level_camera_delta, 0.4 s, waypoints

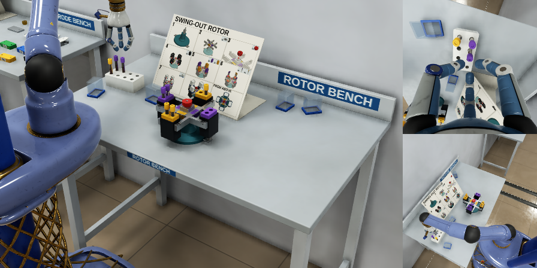R -318 783 1892, 0 100 0, 78 0 62, 23, tips 0 -19 146, 17 10 147, -17 9 147. Base. Camera 943, 0 53 85, 100 1 0

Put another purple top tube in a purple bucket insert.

R501550500501500500499t500500500i499499500m501500500 B500500500
